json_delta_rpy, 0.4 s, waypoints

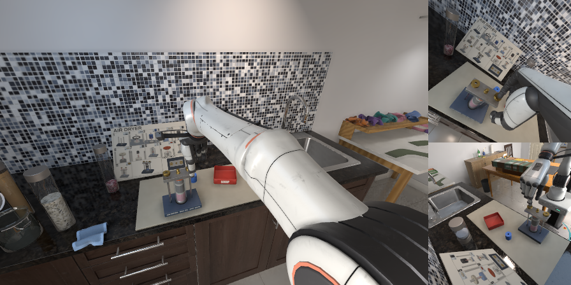R 606 97 210, -1 0 -100, 100 6 -1, 24, tips 21 36 177, 21 100 179, 9 62 105, -14 57 94, -30 55 84. Camera 29 135 618, 86 -20 -46, -23 -97 0

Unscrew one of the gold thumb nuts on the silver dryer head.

{"arm": {"position": {"x": 10.4, "y": 2.9, "z": 4.4}, "rotation": {"roll": 0.0, "pitch": 0.4, "yaw": -12.4}, "grip": 0.17, "thumb": {"thumb_x": 0.2, "thumb_y": -0.1, "thumb_z": 0.0}, "index": {"index_x": 0.3, "index_y": -1.8, "index_z": -0.7}, "middle": {"middle_x": -0.2, "middle_y": -0.1, "middle_z": 0.0}, "ring": {"ring_x": -0.4, "ring_y": 0.3, "ring_z": 0.1}, "little": {"little_x": 0.4, "little_y": -0.1, "little_z": 0.0}}}
